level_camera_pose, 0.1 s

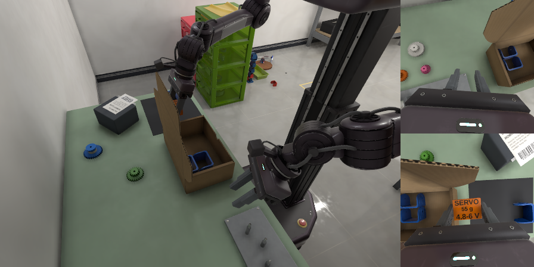R -92 479 639, -31 94 -13, -41 -1 91, 61. L 88 462 280, -57 82 -2, -3 0 100, 36. Base. Camera 1396, 0 69 72, 100 0 0
R477620410469594487459499591061 L522616320443582498497500600036 B500500500

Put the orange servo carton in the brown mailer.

R480620397469594487461500592052
